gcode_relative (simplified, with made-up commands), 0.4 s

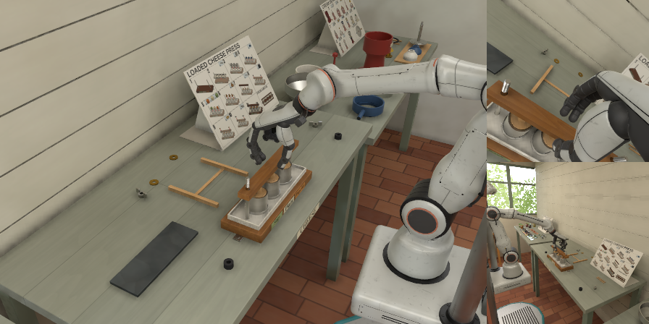R 500 -50 994, 0 0 -100, 100 -9 0, 44, tips 21 34 176, 34 99 178, 9 99 178, -14 59 91, -30 56 82. Camera 95 1032 1772, 34 -75 -56, -91 -41 0

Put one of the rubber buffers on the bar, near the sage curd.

G91 G1 X-0.2 Y16.3 Z17.1 A0.0 B0.0 C0.0 S44.3
M100 (ring) 0.0 -0.9 1.7
